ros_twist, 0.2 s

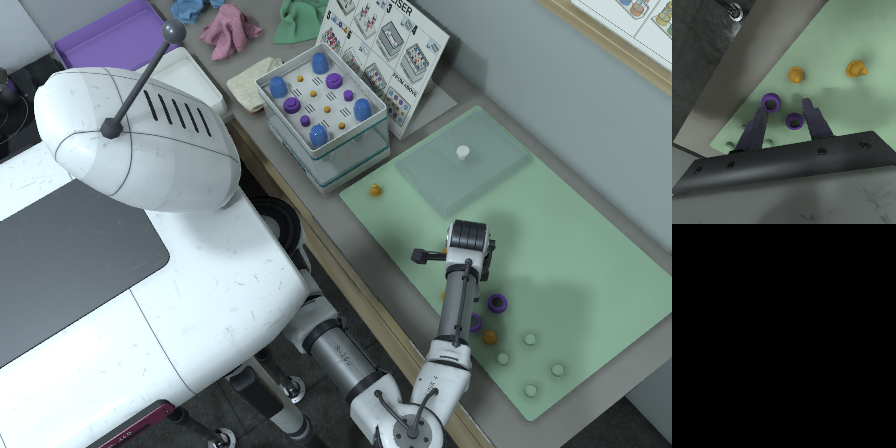R 539 -146 111, 1 1 -100, 56 83 1, 50. Base. Camera 175 -487 1261, 19 47 -86, 83 -55 -12

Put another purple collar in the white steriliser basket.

twist: {linear: {x: 0.005, y: -0.140, z: -0.108}, angular: {x: -0.03, y: 0.02, z: 0.01}}
gripper: {position: 0.050}
cmd_vel: {linear: {x: 0.000, y: 0.000}, angular: {z: 0.00}}
